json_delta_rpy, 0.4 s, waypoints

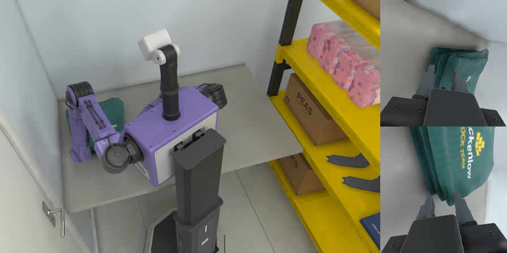R 424 67 92, 64 -28 -71, 66 -29 70, 40. L 506 260 91, 70 -15 -70, 65 -27 71, 36. Base. Camera -640 509 1423, 50 -44 -75, -66 -75 0

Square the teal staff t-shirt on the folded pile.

{"right": {"position": {"x": 0.9, "y": -14.1, "z": 80.0}, "rotation": {"roll": 3.7, "pitch": 8.6, "yaw": 0.4}, "grip": 0.64}, "left": {"position": {"x": -14.1, "y": -0.9, "z": 40.0}, "rotation": {"roll": 0.4, "pitch": -0.2, "yaw": 0.1}, "grip": 0.51}, "base": {"forward": -0.7, "left": 0.0, "turn_left": 0.0}}
